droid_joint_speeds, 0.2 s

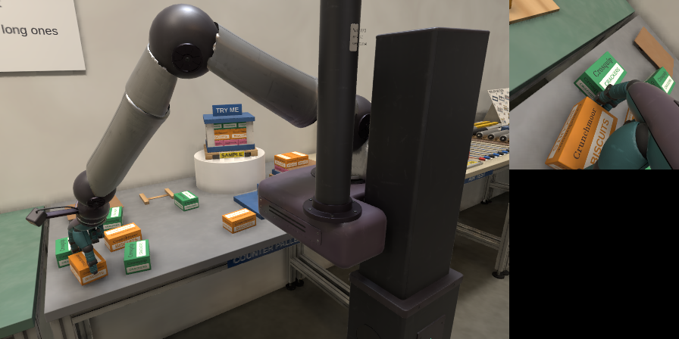R joints -87 65 -34 85 -10 15 72, 386 500 862, 1 0 -100, 97 23 1, 82, tips 15 -1 125, 23 96 125, 6 96 125, -10 41 57, -21 41 52. Torso joints 757. Base. Camera -392 490 1275, 82 -49 -29, -52 -86 -3

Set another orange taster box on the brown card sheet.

[0.04, -0.27, 0.09, 0.07, -0.27, 0.14, 0.10, 0.30, 0.000, 0.000, 0.000, 0.000, 0.000, 0.000, 0.000, 0.000, 0.000, 0.000, 0.003, -0.005, 0.000, 0.000, 0.000, -0.003, 0.000, 0.000, 0.00]
